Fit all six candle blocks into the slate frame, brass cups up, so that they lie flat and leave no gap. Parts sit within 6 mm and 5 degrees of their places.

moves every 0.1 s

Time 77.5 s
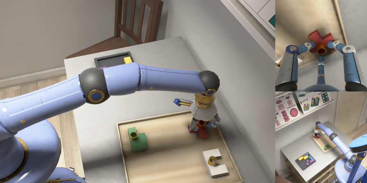C553 R559705369516599503574486566041t500471647i525514646m475514646e471629352

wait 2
Rt500502500i499500500m501499500
Rt500507498i492496498m508495498
Rt500502500i498499500m502499500
Rt500507498i492495497m508495497
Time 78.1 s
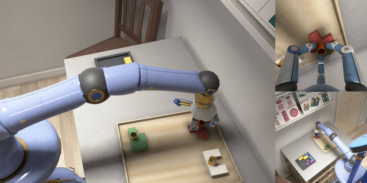C553 R559705369516599503574486566032t500475646i521512646m479512646e471629352

Rt500500501i501500501m500500501
Rt500502499i497498499m503498499
Rt500505498i493496497m507496497
Rt500503501i498499501m502499501
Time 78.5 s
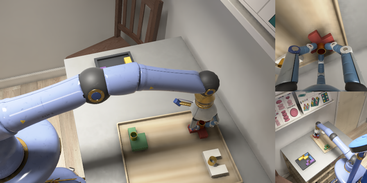C553 R559705369516599503574486566022t500480645i516509644m484509644e471629352

hold
Rt500501500i499500500m501499500
Rt500507496i490495495m510494495
Rt500512493i483490490m517490490
hold
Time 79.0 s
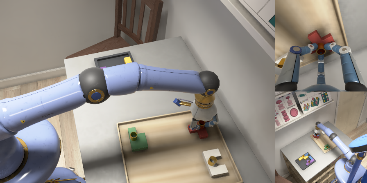C553 R559705369516599503574486566020t500481645i515509644m485508645e471629352

Rt500513494i484491491m516491491
hold
hold
R500498500
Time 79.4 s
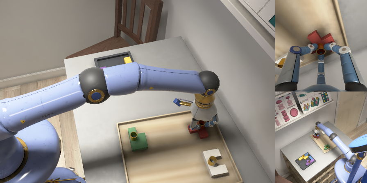C553 R559705369516599503574486566019t500481645i515509644m486509645e471629352

R500495500
R500491500
R500487500
R500483500
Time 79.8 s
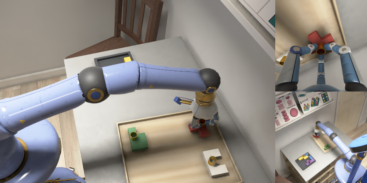C553 R559702369516599503574486566019t500481645i515509644m486509645e470628352

R499479501
R496477503
R493476507
R487478513
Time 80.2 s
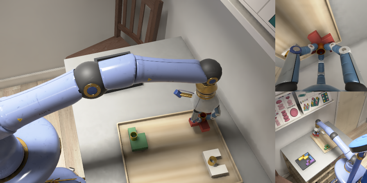C553 R558692371516599503574485565019t500481645i515509644m486509645e468622353

R482481518499499500500i485490491m515490491
R478485522
R475488525
R474492528e480480518
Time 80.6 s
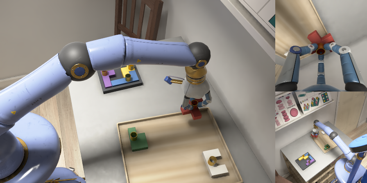C553 R550686379517599503574486566019t500481645i515508644m486508644e461611359

R473494530500499501500e480484518
R471495532
R470495532500499501500
R469496533500499501500
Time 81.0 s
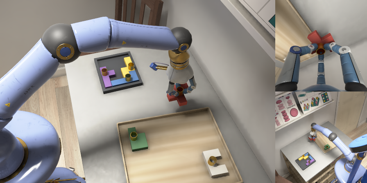C553 R537683394516599503573486567019t500481645i515508644m486508644e452603366

R469498534500499501500
R468498534500499501500
R467498534500499501500
R467498535500499501500
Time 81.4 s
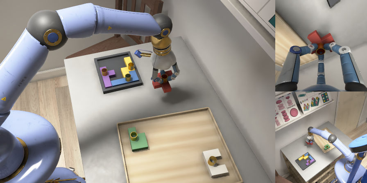C553 R523683409515599503572487568019t500481645i515508644m486508644e443599372

R467499535500499501500
R468500533500499501500
R468501532500499501500
R469501533500499501500m514489491
